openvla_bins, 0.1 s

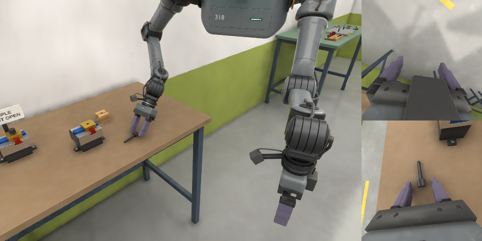R -196 49 1097, -39 92 0, -78 -33 54, 50. L 257 205 607, 1 85 53, -45 48 -76, 94. Base. Camera 644, -1 -85 -53

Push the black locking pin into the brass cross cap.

128 128 128 128 128 128 26 128 128 128 128 128 128 255 128 128 128
